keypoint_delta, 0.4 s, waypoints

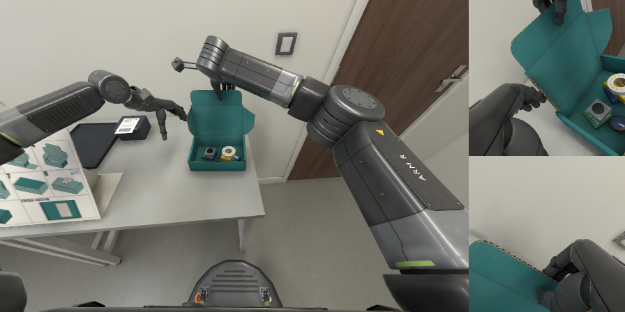R -51 287 563, 2 97 24, 7 -24 97, 0, tips 15 35 124, 21 49 124, 4 50 125, -13 52 123, -28 56 110. L -217 363 467, 17 98 -5, -46 4 -89, 96, tips 15 13 123, 21 -105 124, 4 -106 125, -12 -107 122, -28 -104 102. Base. Camera 1384, 0 75 67, 100 0 0

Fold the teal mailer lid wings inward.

R500504500500501501500501501t503518494i500498499m500497498r501495498l500497500 L516502498499500499500500498t500499500i502506501m500500500r500500500l500500500 B500500500
